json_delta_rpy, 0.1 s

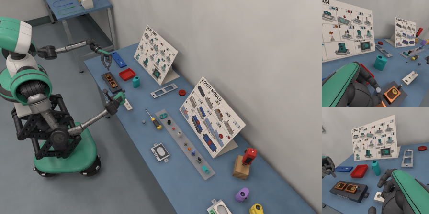R 463 -256 130, -8 82 -57, 99 10 2, 29, tips 16 16 107, 16 77 107, 6 44 74, -10 40 66, -21 39 60. L 538 46 130, -28 -73 -62, -93 36 1, 2, tips 15 -33 124, 16 -56 125, 7 -45 63, -10 -43 56, -22 -42 51. Base. Camera 187 -1270 1237, 34 54 -77, 85 -52 1

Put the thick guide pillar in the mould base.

{"right": {"grip": 0.31}, "left": {"position": {"x": -2.5, "y": 8.7, "z": -10.8}, "grip": 0.00}}
